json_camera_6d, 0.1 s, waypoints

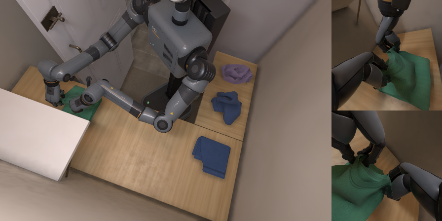R -573 -62 988, -15 13 98, -27 95 -17, 5, tips 16 39 122, 25 60 124, 6 61 125, -13 55 121. L -463 -33 982, -16 13 98, 93 -33 19, 3, tips 17 -42 121, 25 -61 124, 6 -62 124, -13 -57 121. Base. Camera 1887, 8 -33 -94
{"right": {"position": [-0.573, -0.062, 0.988], "rotation": [0.952, 0.288, 0.105, -0.269, 0.949, -0.167], "gripper": 0.005, "thumb": [0.016, 0.039, 0.122], "index": [0.025, 0.060, 0.124], "middle": [0.006, 0.061, 0.125], "ring": [-0.013, 0.055, 0.121]}, "left": {"position": [-0.463, -0.033, 0.982], "rotation": [-0.343, -0.937, 0.067, 0.927, -0.325, 0.189], "gripper": 0.003, "thumb": [0.017, -0.042, 0.121], "index": [0.025, -0.061, 0.124], "middle": [0.006, -0.062, 0.124], "ring": [-0.013, -0.057, 0.121]}, "base": [0.000, 0.000, 0.000]}

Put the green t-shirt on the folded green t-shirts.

{"right": {"position": [-0.575, -0.055, 0.993], "rotation": [0.950, 0.290, 0.112, -0.269, 0.947, -0.175], "gripper": 0.000, "thumb": [0.019, 0.056, 0.115], "index": [0.024, 0.049, 0.120], "middle": [0.006, 0.054, 0.122], "ring": [-0.014, 0.056, 0.121]}, "left": {"position": [-0.466, -0.023, 0.987], "rotation": [-0.343, -0.937, 0.070, 0.925, -0.324, 0.197], "gripper": 0.000, "thumb": [0.020, -0.058, 0.114], "index": [0.024, -0.050, 0.120], "middle": [0.006, -0.056, 0.122], "ring": [-0.014, -0.058, 0.121]}, "base": [0.000, 0.000, 0.000]}
